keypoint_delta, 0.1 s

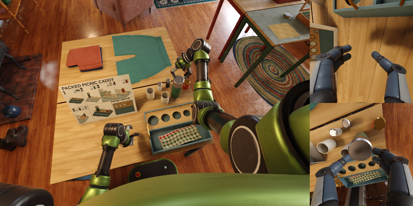R 163 738 580, 0 100 0, 100 0 2, 51, tips 0 -34 145, 12 33 147, -12 33 147. L -152 890 244, 11 87 49, 25 45 -86, 48, tips 0 33 146, 12 -31 147, -12 -32 147. Base. Camera 1754, 0 89 46, 100 0 0

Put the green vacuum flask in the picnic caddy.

R500505500495501501504501501t500500500i500500500m500500500 L500506500500499500500499500t500500500i500500500m500500500 B500500500
